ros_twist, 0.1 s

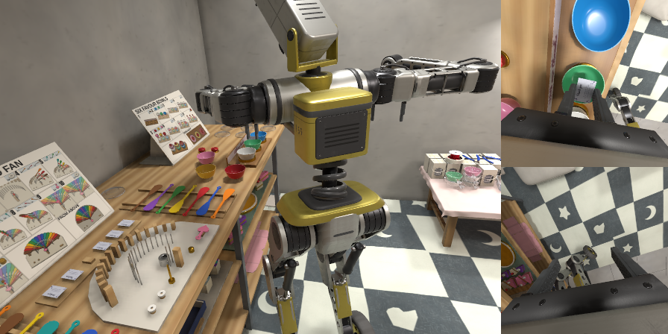R 266 -420 167, 0 0 -100, -60 -80 0, 95. L 551 77 82, 0 0 -100, -48 -88 0, 30. Base. Camera -752 359 552, 89 -18 -43, -24 -97 -9

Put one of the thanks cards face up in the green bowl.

right_twist: {linear: {x: 0.000, y: 0.000, z: 0.000}, angular: {x: 0.00, y: 0.00, z: 0.00}}
right_gripper: {position: 0.095}
left_twist: {linear: {x: 0.004, y: 0.019, z: -0.058}, angular: {x: 0.00, y: 0.00, z: 0.00}}
left_gripper: {position: 0.026}
cmd_vel: {linear: {x: 0.000, y: 0.000}, angular: {z: 0.00}}
